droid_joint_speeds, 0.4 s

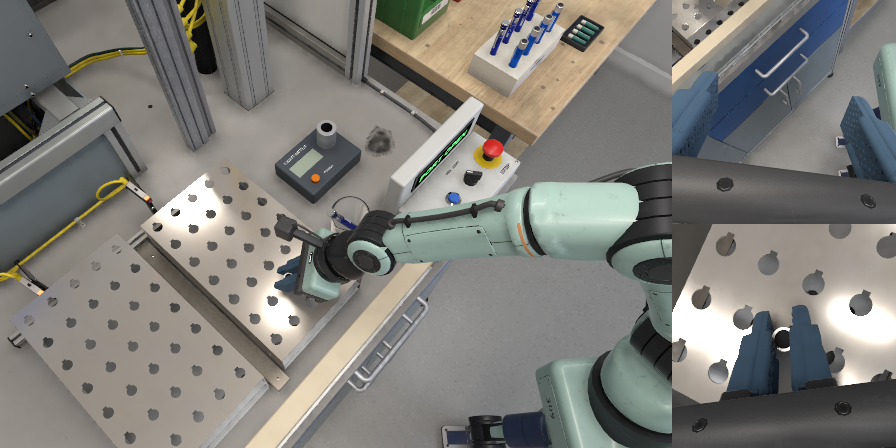R joints -21 28 -43 102 21 12 155, 525 -329 958, 56 -11 -82, -19 -98 0, 15. L joints -7 -9 1 113 32 69 71, 289 60 1185, 5 -78 -63, -96 13 -23, 94. Torso joints 340. Camera 486 -64 1675, -6 -45 -89, -100 6 4

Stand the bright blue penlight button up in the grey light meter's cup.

[-0.30, -0.05, -0.32, -0.07, 0.00, 0.21, 0.05, 0.94, 0.00, 0.00, 0.00, 0.00, 0.00, 0.00, 0.00, 0.00, -0.001]
